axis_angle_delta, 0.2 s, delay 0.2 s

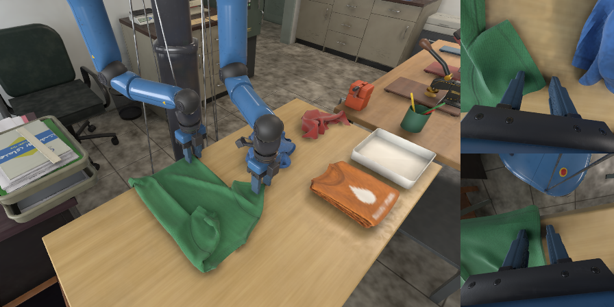R 267 72 14, 0 -1 -100, -64 77 -1, 32. L 411 299 14, 1 0 -100, -64 77 -1, 42. Base. Camera 972 176 650, -75 3 -66, 4 100 0

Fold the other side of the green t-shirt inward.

right position: 0.2 -0.3 -0.3; rotation: 0.91 0.41 -0.07 0.5; gripper: 1.6
left position: 0.3 -0.3 -0.2; rotation: -0.28 0.95 0.15 0.2; gripper: 2.1
base: 0.0 0.0 0.0
